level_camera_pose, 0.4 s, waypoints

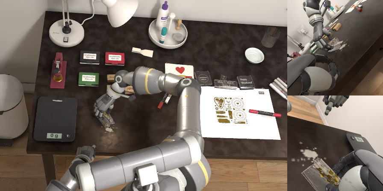R 25 1588 964, 1 100 -3, -76 -1 -65, 13, tips 13 29 103, 18 54 104, 4 55 105, -11 53 102, -23 54 92. L -26 1564 741, 3 98 17, -14 18 -97, 0, tips 27 -66 79, 24 -92 102, 4 -34 54, -8 -32 50, -18 -32 46. Camera 2360, 10 82 56, 99 -12 0
R506897491501600497424499435013t500500500i500500500m500500500r500500500l500500500 L493891435503598517486518403000t500500500i500500500m500500500r500500500l500500500

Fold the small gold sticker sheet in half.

R507898491500600498424499435000t501506498i500495499m500494500r500496500l500496500 Ll500501501
